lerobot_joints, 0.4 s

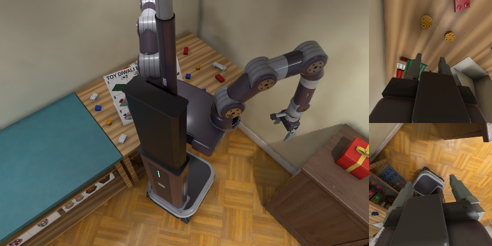R joints 47 35 26 109 1 10 -5, 286 -430 134, 0 0 -100, -67 -74 0, 94. L joints 35 56 21 68 -8 41 -31, 423 469 110, -14 2 -99, -4 -100 -2, 45. Torso joints 777. Base. Camera -508 -345 1148, 47 29 -83, 54 -84 0
{"right_j1.pos": 47.0, "right_j2.pos": 34.7, "right_j3.pos": 26.1, "right_j4.pos": 108.6, "right_j5.pos": 0.6, "right_j6.pos": 10.5, "right_j7.pos": -5.2, "right_grip.pos": 100, "left_j1.pos": 35.1, "left_j2.pos": 56.0, "left_j3.pos": 20.5, "left_j4.pos": 68.0, "left_j5.pos": -8.4, "left_j6.pos": 41.4, "left_j7.pos": -30.6, "left_grip.pos": 48, "t1.pos": 776.8, "forward.pos": 0.0, "left.pos": 0.0, "turn_left.pos": 0.0}

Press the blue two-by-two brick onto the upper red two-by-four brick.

{"right_j1.pos": 47.1, "right_j2.pos": 34.7, "right_j3.pos": 26.1, "right_j4.pos": 108.7, "right_j5.pos": 0.8, "right_j6.pos": 10.5, "right_j7.pos": -5.5, "right_grip.pos": 100, "left_j1.pos": 23.4, "left_j2.pos": 57.7, "left_j3.pos": 19.7, "left_j4.pos": 65.9, "left_j5.pos": -2.3, "left_j6.pos": 44.3, "left_j7.pos": -13.1, "left_grip.pos": 48, "t1.pos": 776.8, "forward.pos": -0.1, "left.pos": 0.0, "turn_left.pos": 0.0}
